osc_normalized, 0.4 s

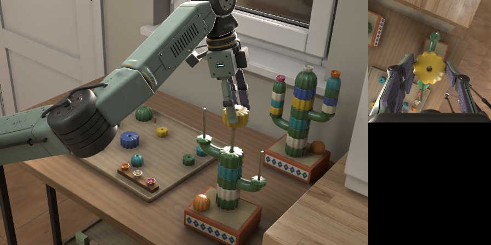R 636 -414 316, 9 -25 -96, -93 -37 1, 54. Base. Camera -208 -955 860, 67 54 -50, 64 -77 3

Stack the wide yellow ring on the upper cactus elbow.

[-0.010, 0.000, -0.075, 0.000, 0.000, 0.000, 0.20, 0.000, 0.000, 0.000]
